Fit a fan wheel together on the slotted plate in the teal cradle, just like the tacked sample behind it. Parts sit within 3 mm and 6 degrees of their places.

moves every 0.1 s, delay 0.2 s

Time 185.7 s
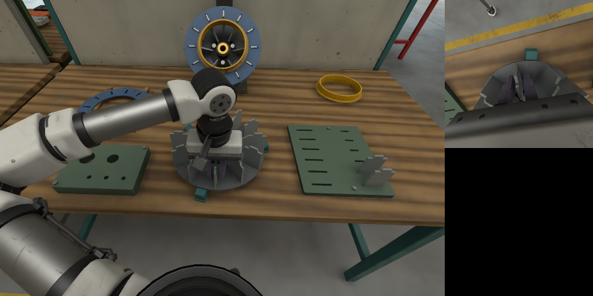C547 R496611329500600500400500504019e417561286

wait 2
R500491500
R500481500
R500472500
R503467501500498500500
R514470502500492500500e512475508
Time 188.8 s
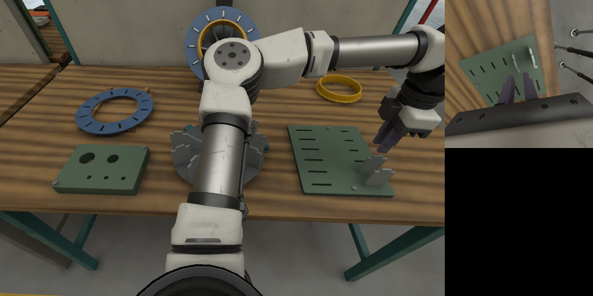C547 R595597338500600499489499401019e505546330

hold
R499501500500500499500
R500500500
hold
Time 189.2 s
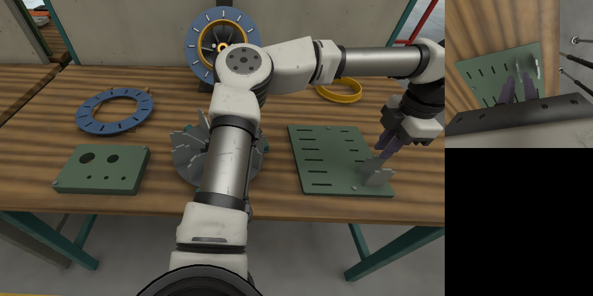C547 R597602339499600500497500400019e508548330

hold
hold
R500507500
R500516499
R500524499
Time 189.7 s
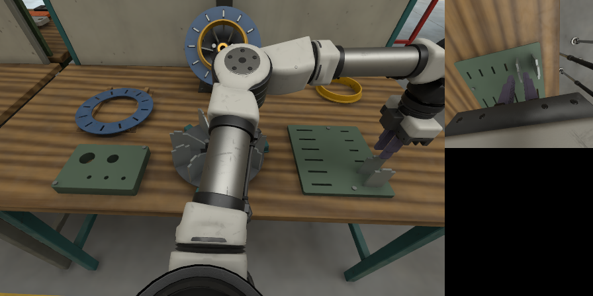C547 R597602339500600500497500400019e507548330

R500526499
R500523500
R501516500
R500508500
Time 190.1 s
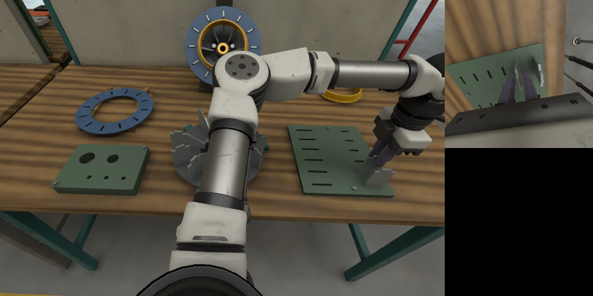C547 R597611338500600500497500400019e507552332

R500503500
hold
R500500500500500500481
hold
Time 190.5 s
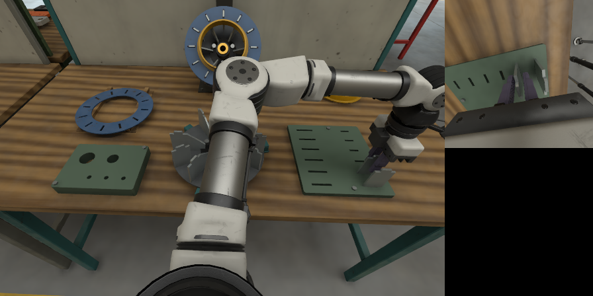C547 R597615338500600500497500400019e507554332

hold
hold
hold
hold
hold
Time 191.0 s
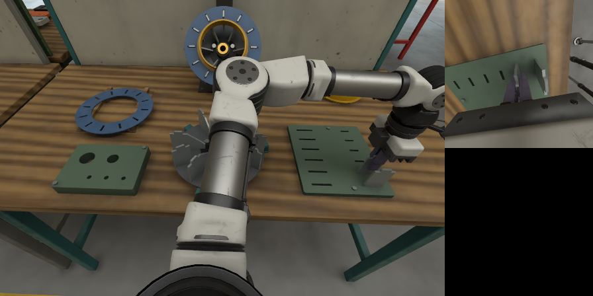C547 R597615338500600500497500400005e507554332

hold
R500493500
R500485500
R500478501
R500473501
R500467500
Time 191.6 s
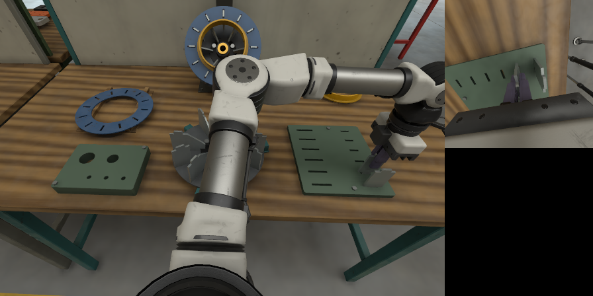C547 R598612338500600500497500400005e507553332

R500463500500499500500
R495461503500494500500
R487463507500489500500
R474473512500485500500
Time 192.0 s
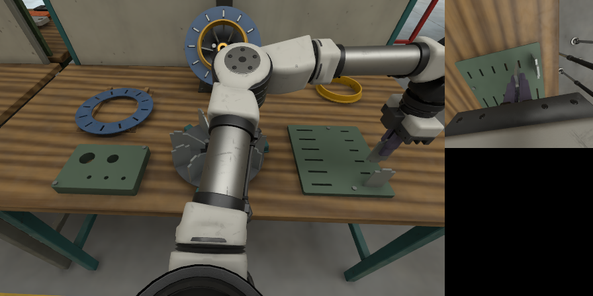C547 R597599339500600500497500400005e507547330

R463485516500482500500e468494500
R457494518500482501500e463508505
R456498519499482501500
R457500519499481500500
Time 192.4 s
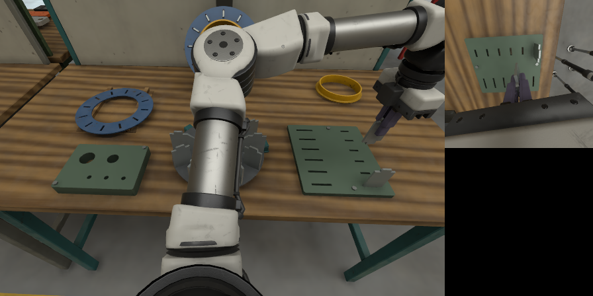C547 R587587343501600500518500402005e499541328

R457500518500481500500
R457500517500482500500
R458500518500482501500
R458499519500482501500
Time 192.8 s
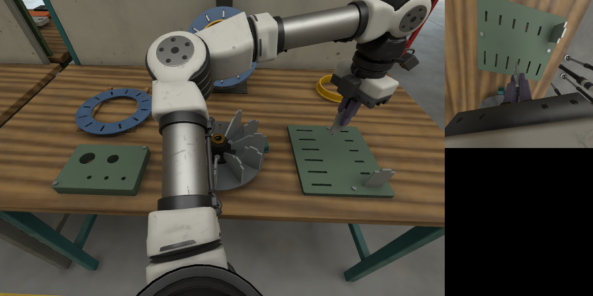C547 R569587351500600500544500410005e482543328

R458500518500482500500
R457500518500482500500
R457500519500482500500
R458500519500481500500
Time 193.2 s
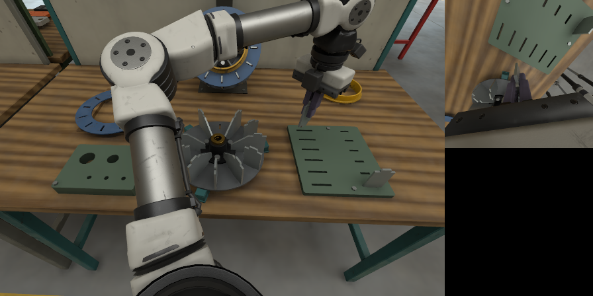C547 R551587359500600500566500425005e468542324

R458500519500481500500e477503489
R458499519500482501500
R458499519500482501500
R458499518500482500500
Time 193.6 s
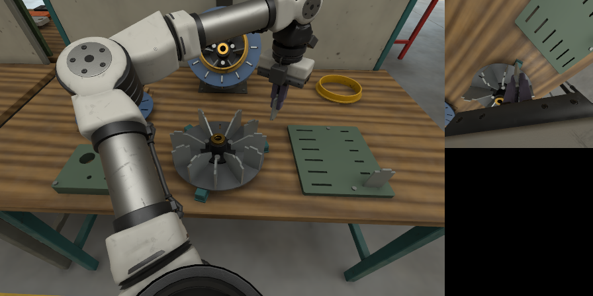C547 R532587367501600500584500446005e457542319

R457500518500482500500
R457500518500481500500
R458501518500482501500
R464509515500484501500
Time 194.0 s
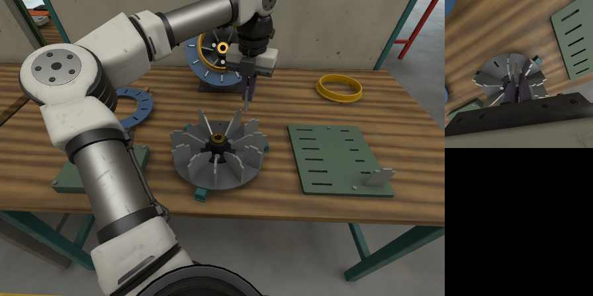C547 R514587375500600500596500471005e449542314

R473519512500487500500
R485528507501492500500
R496532503
R501530500
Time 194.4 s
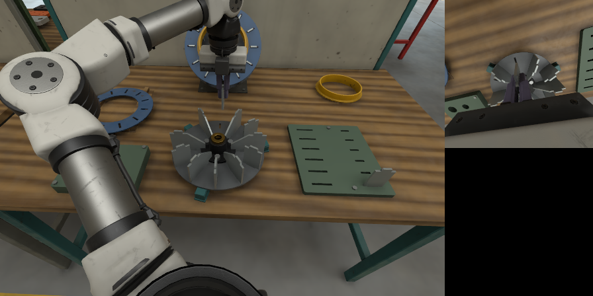C547 R498592381500600500600500496005e442545311

R501525500
R500519500
R500514500
R500507500
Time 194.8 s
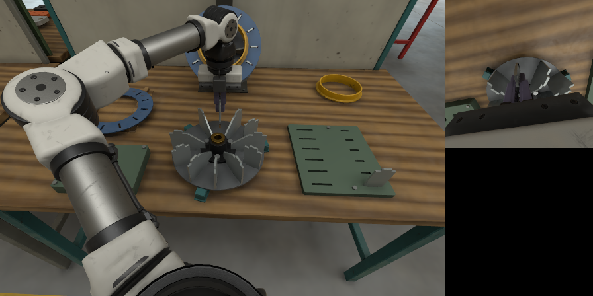C547 R498603382500600500600500497005e441549312

hold
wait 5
R500500499
R499501499
R499501499
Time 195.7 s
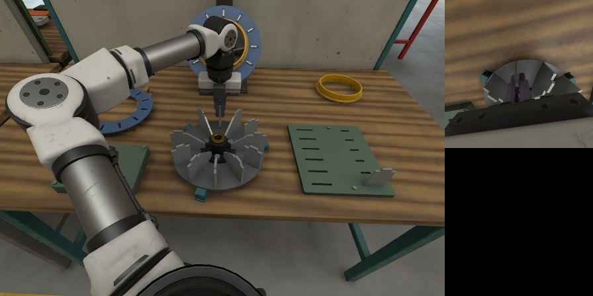C547 R498607382500600500600500497005e440551312

hold
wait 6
R500500500
R500501500
R501503500
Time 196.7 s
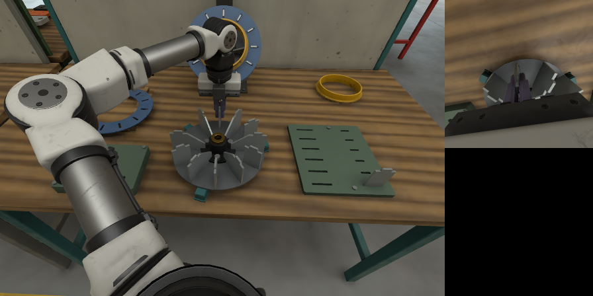C547 R498608381500600500600500497005e440551312

R500503500
R500503500
hold
hold
